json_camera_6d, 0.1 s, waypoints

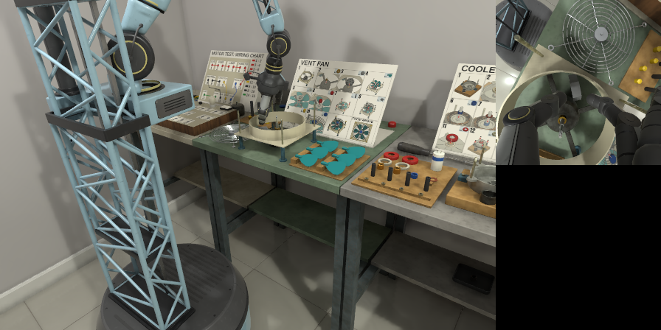R 63 -192 1292, -15 79 59, 26 -55 80, 34, tips 0 -33 176, 30 125 157, 0 25 178, -30 123 158. Camera 1322, -8 -89 -45
{"arm": {"position": [0.063, -0.192, 1.292], "rotation": [-0.954, -0.270, 0.127, 0.260, -0.546, 0.797], "gripper": 0.034, "thumb": [0.000, -0.033, 0.176], "index": [0.030, 0.125, 0.157], "middle": [0.000, 0.025, 0.178], "ring": [-0.030, 0.123, 0.158]}}

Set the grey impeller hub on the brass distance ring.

{"arm": {"position": [0.064, -0.186, 1.295], "rotation": [-0.955, -0.268, 0.129, 0.261, -0.547, 0.796], "gripper": 0.023, "thumb": [0.000, -0.030, 0.175], "index": [0.030, 0.124, 0.157], "middle": [0.000, 0.018, 0.176], "ring": [-0.030, 0.123, 0.158]}}
